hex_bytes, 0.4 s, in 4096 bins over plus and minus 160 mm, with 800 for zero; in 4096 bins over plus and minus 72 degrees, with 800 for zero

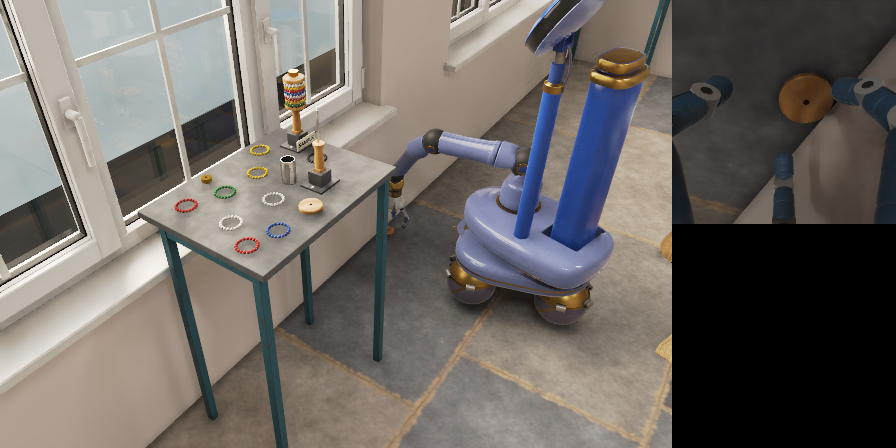R 227 1537 2060, 1 100 0, -80 1 60, 83, tips 0 -51 146, 42 24 146, -43 25 147. Base. Camera 1609, -1 60 80, 100 2 0

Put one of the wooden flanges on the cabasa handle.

80087D9047FD7FF7F97F580083C8037BE7D87FA83A7DD7FA800800800
